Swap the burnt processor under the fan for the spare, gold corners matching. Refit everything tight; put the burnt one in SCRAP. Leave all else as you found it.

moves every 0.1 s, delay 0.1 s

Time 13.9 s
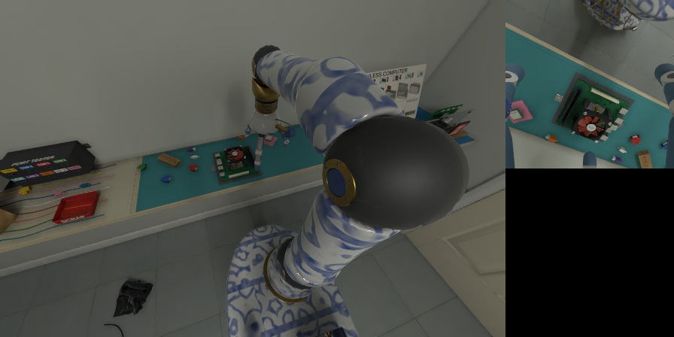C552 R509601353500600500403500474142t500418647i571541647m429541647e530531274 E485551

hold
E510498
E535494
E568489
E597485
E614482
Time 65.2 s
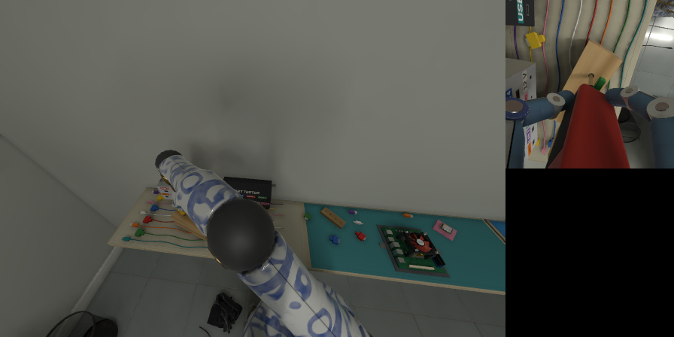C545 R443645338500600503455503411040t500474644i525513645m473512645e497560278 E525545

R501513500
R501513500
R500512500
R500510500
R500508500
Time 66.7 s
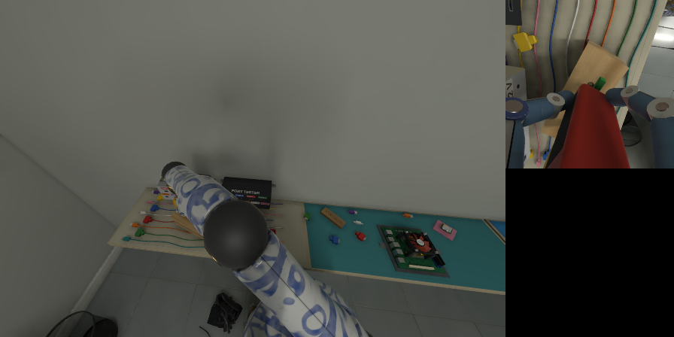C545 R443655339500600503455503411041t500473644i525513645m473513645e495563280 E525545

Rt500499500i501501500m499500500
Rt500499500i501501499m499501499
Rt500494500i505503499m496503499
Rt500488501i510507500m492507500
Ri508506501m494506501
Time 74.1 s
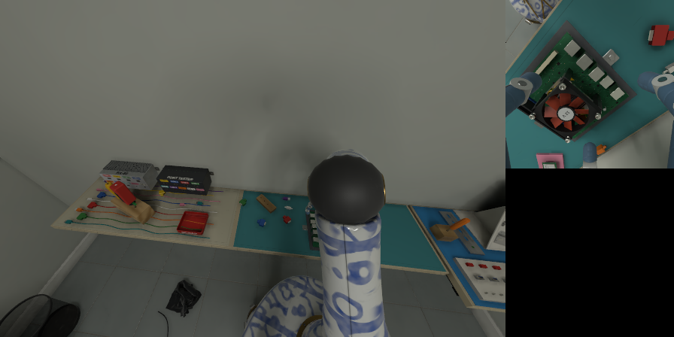C545 R580661340499600500496500600112t500436646i556532647m445532647e535550292 E525545

R531508500500517499500
R516504499500509499500
R505501500
hold
hold
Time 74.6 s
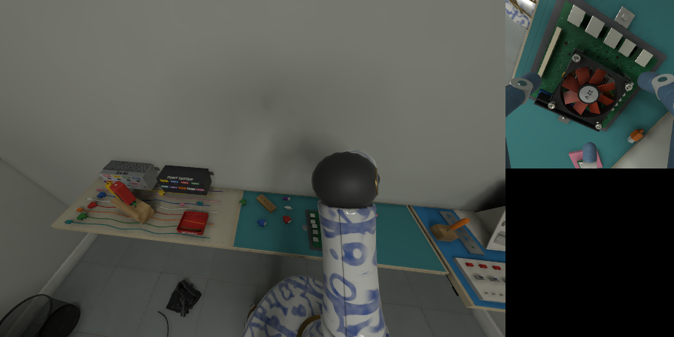C545 R589663340500600500512500599112t500436646i556532647m445532647e538553297 E525545

hold
hold
hold
R499500500
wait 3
R501511498
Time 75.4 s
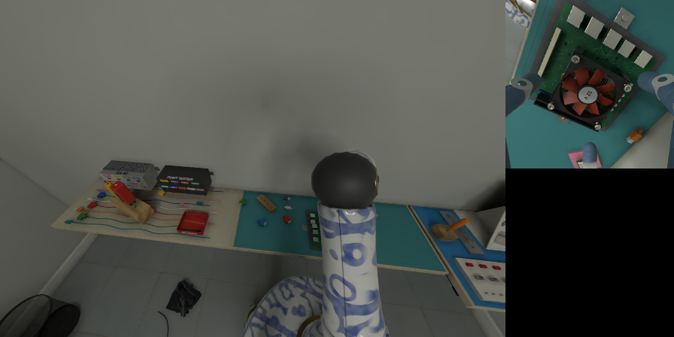C545 R589663340500600500512500599112t500436646i556532647m445532647e538553296 E525545

R502522497501499500500
R502521498
R500514499
R500507500e499505506
hold
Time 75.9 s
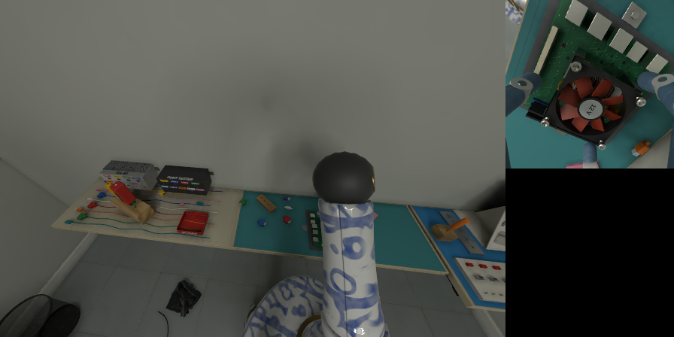C545 R589672339500600500511500599112t500436646i556532647m445532647e540557301 E525545

hold
hold
Rt500504500i497499500m502499500
Rt500510500i492496500m506496500
Rt500513500i489494500m510494500
Ri489494500m510494500
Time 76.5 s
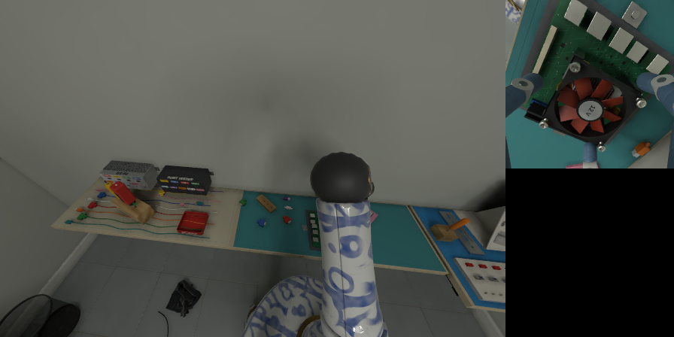C545 R589672339500600501511499599102t500442647i551530647m448530647e539557301 E525545

Ri489494500m510494500
Rt500503500i500501500m503498500
Rt500503500i501501500m499501500
Rt500506500
Rt500499500i492496500m507497500
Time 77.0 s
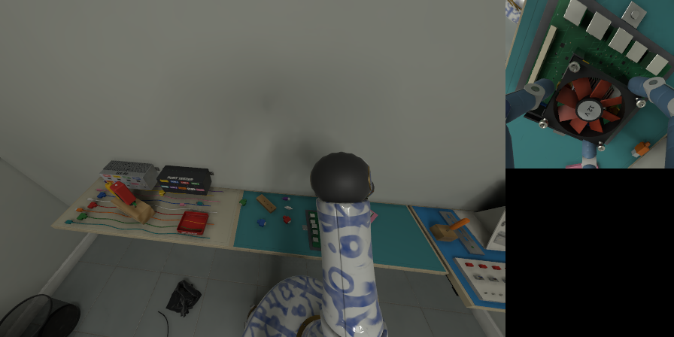C545 R589672339500600501511499599089t500451647i548527647m453527647e539557301 E525545

Rt500502500i487493499m513493499
Rt500505499i481490498m518490498
Rt500507499i482490497m518490497
hold
Ri482492498
Rm517493498
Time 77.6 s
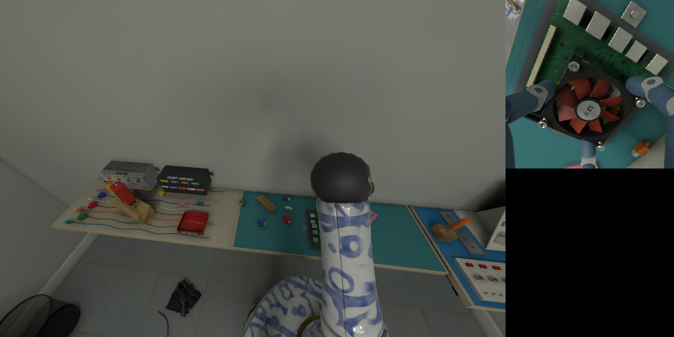C545 R589672339500600501511499599084t500453646i546524646m455524647e539557301 E525545

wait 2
R500498499
R500496499
R500494499
R501493499i482493498
R506489498
R513486497
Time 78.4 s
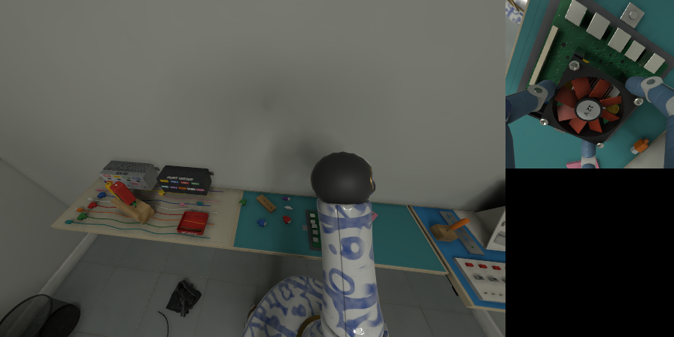C545 R589670339500600501511499599084t500452646i546524646m455524647e539556300 E525545

R525488494m518494498
R538492492
R546497491e526508509
R550500489e529511511
R550502489500501500500e532513510
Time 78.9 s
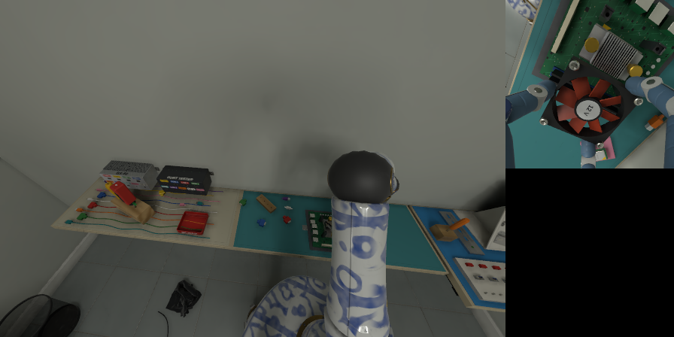C545 R608665335500600500511500599084t500452646i546524646m455524647e551557302 E525545

R550504489e534514509
R550507489
R550509489
R549511489500501499500
R547513490
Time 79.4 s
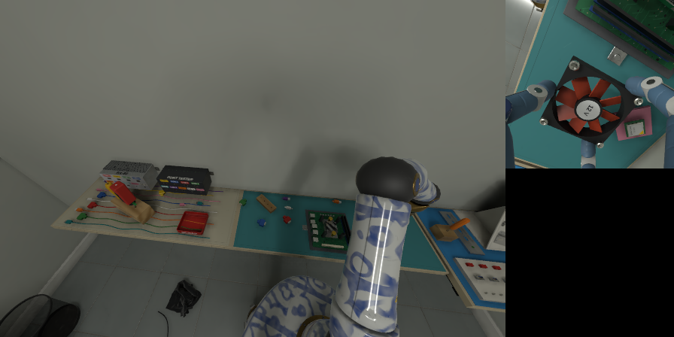C545 R633668329499600500512500599084t500452646i546524646m455524647e567564305 E525545

R541517491e532524504
R533521493e527524504
R520523496e520519503
R508521498e510513503
R501513500
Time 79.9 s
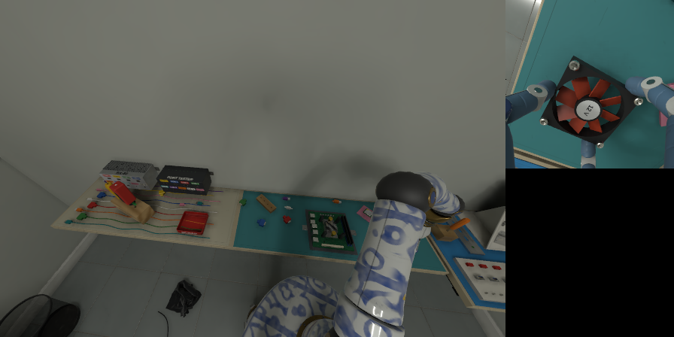C545 R653680325500600500512500599084t500452646i546524646m455524647e584577307 E525545

R500504500
hold
hold
R500504502i481494498m518495498
R500509503
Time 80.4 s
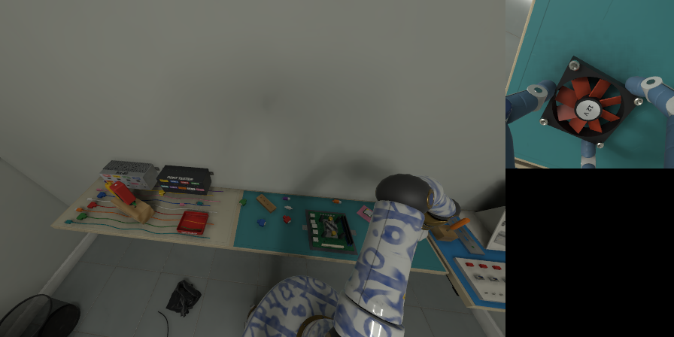C545 R653682325500600500512500599084t500452646i546524646m455524647e585578307 E525545

R500509502
R500506501
R500503500
hold
hold
